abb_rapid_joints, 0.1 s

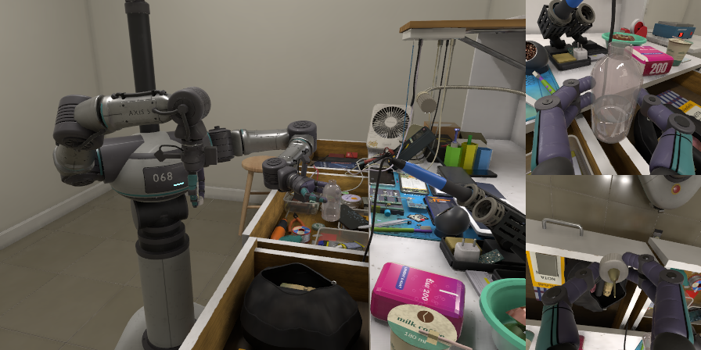R joints 125 4 73 61 -52 -96 -99, 368 -15 874, 0 0 -100, -88 48 1, 16, tips 0 -15 96, 8 12 96, -8 13 97. L joints 106 69 66 129 -2 70 11, 429 256 843, 98 18 -5, 18 -98 0, 30, tips 0 22 95, 8 -19 96, -8 -20 96. Torso joints 92. Camera 978 -223 1137, -82 47 -32, 50 87 0
T_ROB_R: MoveAbsJ [125.5,4.3,72.5,60.8,-52.2,-96.0,-98.6], vmax, fine, tool0;
T_ROB_R: g_MoveTo 16.2;
T_ROB_R: Set_thumb [0.0,-14.8,95.7];
T_ROB_R: Set_index [7.6,12.3,95.7];
T_ROB_R: Set_middle [-7.6,13.2,96.6];
T_ROB_L: MoveAbsJ [106.1,68.6,65.8,129.3,-1.9,70.0,10.5], vmax, fine, tool0;
T_ROB_L: g_MoveTo 30.5;
T_ROB_L: Set_thumb [0.0,22.2,95.2];
T_ROB_L: Set_index [7.6,-19.5,96.3];
T_ROB_L: Set_middle [-7.6,-19.7,96.1];
Set_torso [92.3];

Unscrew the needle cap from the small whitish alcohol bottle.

T_ROB_R: g_MoveTo 1.8;
T_ROB_R: Set_thumb [0.0,-3.1,91.3];
T_ROB_R: Set_index [7.6,3.1,92.6];
T_ROB_R: Set_middle [-7.6,2.9,93.2];
T_ROB_L: MoveAbsJ [106.8,70.2,65.2,121.4,-1.0,66.9,10.4], vmax, fine, tool0;
T_ROB_L: g_MoveTo 15.6;
T_ROB_L: Set_thumb [0.0,-14.4,72.8];
T_ROB_L: Set_index [7.6,10.5,82.1];
T_ROB_L: Set_middle [-7.6,10.3,81.2];
